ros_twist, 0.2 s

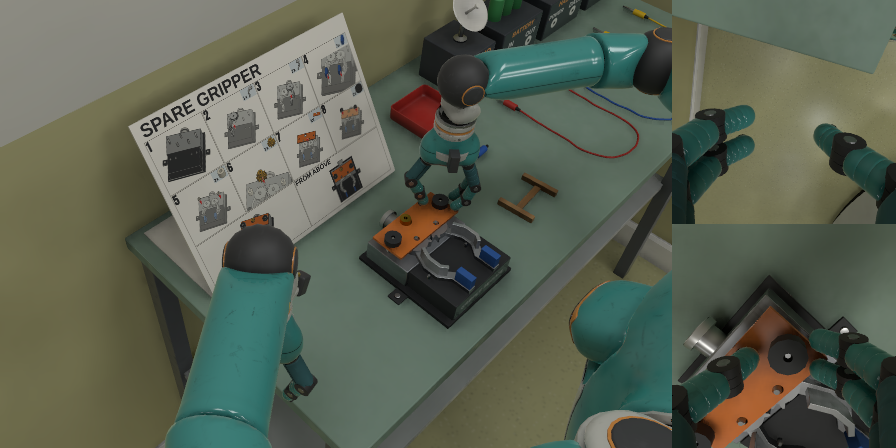R 501 -129 83, 0 0 -100, -69 -72 0, 34, tips 0 -26 145, 12 25 147, -12 25 147. L 420 307 139, 0 0 -100, -98 -22 0, 40, tips 0 29 145, 12 -28 147, -12 -28 146. Base. Camera 79 566 915, 45 -48 -75, -71 -71 3

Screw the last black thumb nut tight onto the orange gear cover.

right_twist: {linear: {x: 0.000, y: 0.000, z: 0.000}, angular: {x: 0.00, y: 0.00, z: 0.00}}
right_gripper: {position: 0.028}
right_thumb: {thumb_x: 0.000, thumb_y: 0.017, thumb_z: 0.000}
right_index: {index_x: 0.000, index_y: -0.016, index_z: 0.000}
right_middle: {middle_x: 0.000, middle_y: -0.026, middle_z: 0.000}
left_twist: {linear: {x: 0.000, y: 0.000, z: 0.000}, angular: {x: 0.00, y: 0.00, z: 0.00}}
left_gripper: {position: 0.041}
left_thumb: {thumb_x: 0.000, thumb_y: 0.000, thumb_z: 0.000}
left_index: {index_x: 0.000, index_y: 0.000, index_z: 0.000}
left_middle: {middle_x: 0.000, middle_y: 0.000, middle_z: 0.000}
cmd_vel: {linear: {x: 0.000, y: 0.000}, angular: {z: 0.00}}
